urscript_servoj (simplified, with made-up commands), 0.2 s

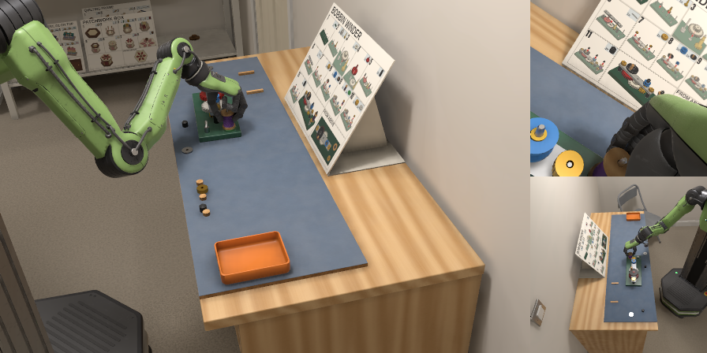R joints 8 27 117 -97 49, 486 -339 63, 5 1 -100, 71 -71 3, 21, tips 15 26 125, 24 63 126, 6 62 125, -10 43 56. Torso joints 700. Base. Camera -562 -1234 780, 66 50 -55, 57 -82 -6
servoj([0.1397, 0.4661, 2.0423, -1.6860, 0.8507])
rq_move(198)
set_thumb([0.015, 0.026, 0.125])
set_index([0.024, 0.063, 0.126])
set_middle([0.006, 0.062, 0.125])
set_ring([-0.010, 0.043, 0.056])
set_torso([0.700])
set_base([0.000, 0.000, 0.0000])

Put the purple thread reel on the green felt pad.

servoj([0.1954, 0.4634, 2.0525, -1.7773, 0.8262])
rq_move(158)
set_thumb([0.015, 0.018, 0.124])
set_index([0.024, 0.074, 0.125])
set_middle([0.006, 0.072, 0.125])
set_ring([-0.010, 0.042, 0.059])
set_base([0.000, 0.000, 0.0004])
